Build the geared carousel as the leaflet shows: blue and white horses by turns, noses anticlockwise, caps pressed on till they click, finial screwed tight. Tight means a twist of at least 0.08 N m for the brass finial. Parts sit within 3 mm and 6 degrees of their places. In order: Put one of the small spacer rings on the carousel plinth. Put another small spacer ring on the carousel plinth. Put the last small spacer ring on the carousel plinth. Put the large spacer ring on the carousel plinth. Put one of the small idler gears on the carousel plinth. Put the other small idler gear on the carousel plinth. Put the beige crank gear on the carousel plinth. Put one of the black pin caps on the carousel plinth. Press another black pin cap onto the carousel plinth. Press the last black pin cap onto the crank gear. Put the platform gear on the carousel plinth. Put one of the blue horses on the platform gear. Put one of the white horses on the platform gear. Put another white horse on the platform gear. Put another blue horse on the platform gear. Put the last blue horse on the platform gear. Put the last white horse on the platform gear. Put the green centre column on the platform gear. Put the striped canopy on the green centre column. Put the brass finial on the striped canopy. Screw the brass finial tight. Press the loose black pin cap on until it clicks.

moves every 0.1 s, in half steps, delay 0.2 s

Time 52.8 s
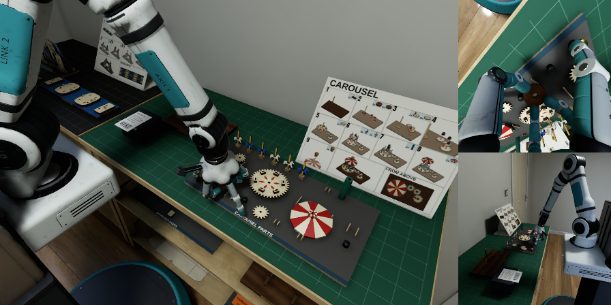C539 R497640386513597522567475569032t500476632i589471645m514519632r486519632l408471644e436494363

R494384517496500509500i504499498l498499499
R485394540496500509500i504499498l497499499
R478410565498500510500l497499499
R468440589497500512500i503499499l497499499
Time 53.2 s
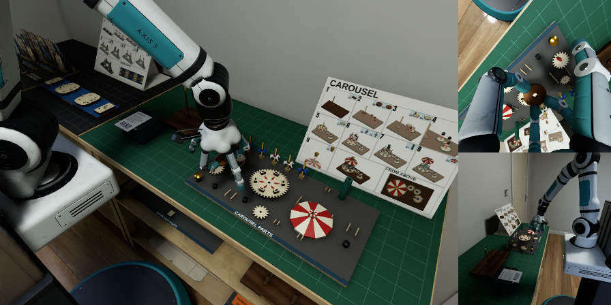C539 R496616389508598520569480570032t500476632i592470643m515519632r486520632l408470643e418488360

R462468606497500512500
R460486614497500512500i502499499l499500499
R458496614497500512500l499500499
R458500614497500512500
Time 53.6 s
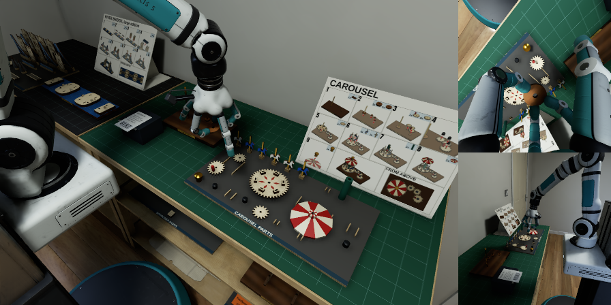C539 R489604409501599517570487570032t500476632i596469642m515519632r486520632l404469642e411487362

R458500614497500512500
R458500614499498512500
R457500613499498512500
R457500613499500512500
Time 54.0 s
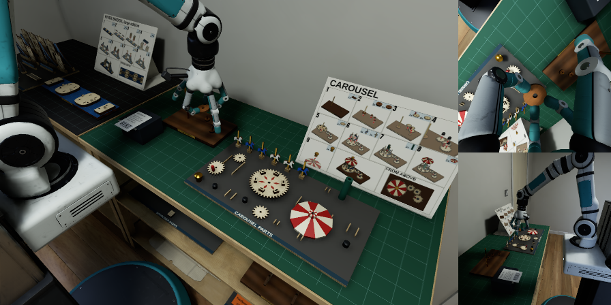C539 R480604433493599513571496570032t500476632i597468641m515519632r486520632l403469641e416488369

R458500616497500512500
R458498614498500510500
R457500613500500510500
R457500611500500510500
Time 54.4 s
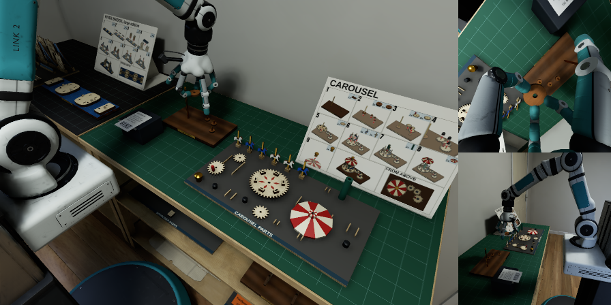C539 R471604458485598510571503570032t500476632i597468641m515519632r486520632l403469641e421492382

R460502608500500508500
R464508597501500506500
R468514579501500504500
R481518547
